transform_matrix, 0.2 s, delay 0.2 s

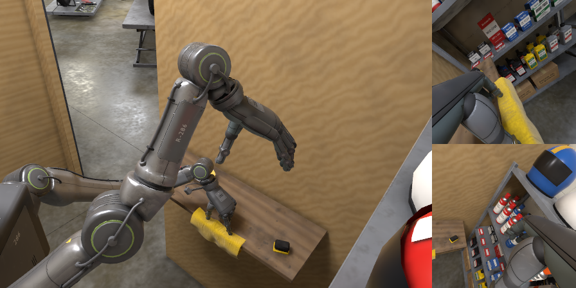R 709 14 631, 0 0 -100, 100 0 0, 114, tips 18 -13 147, 25 124 148, 5 125 149, -15 125 145, -33 123 122. L 712 349 18, 1 1 -100, -70 72 0, 68, tips 17 3 149, 16 -112 151, 7 -52 79, -12 -50 71, -25 -48 64. Camera 550 -547 1081, 11 80 -59, 99 -10 6
right matrix: 0.000 1.000 -0.001 0.709 1.000 0.000 -0.002 0.014 -0.002 -0.001 -1.000 0.631; gripper: 0.114; thumb: 0.018 -0.013 0.147; index: 0.025 0.124 0.148; middle: 0.005 0.125 0.149; ring: -0.015 0.125 0.145; little: -0.033 0.123 0.122
left matrix: -0.719 -0.695 0.006 0.712 -0.695 0.719 0.007 0.349 -0.009 0.000 -1.000 0.018; gripper: 0.068; thumb: 0.017 0.003 0.149; index: 0.016 -0.112 0.151; middle: 0.007 -0.052 0.079; ring: -0.012 -0.050 0.071; little: -0.025 -0.048 0.064

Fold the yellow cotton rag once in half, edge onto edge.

right matrix: 0.000 1.000 -0.002 0.710 1.000 0.000 -0.003 0.015 -0.003 -0.002 -1.000 0.630
left matrix: -0.722 -0.692 -0.010 0.710 -0.692 0.722 0.011 0.349 0.000 0.015 -1.000 0.013; thumb: 0.018 0.004 0.149; index: 0.018 -0.116 0.150; middle: 0.007 -0.052 0.080; ring: -0.012 -0.050 0.072; little: -0.025 -0.047 0.065
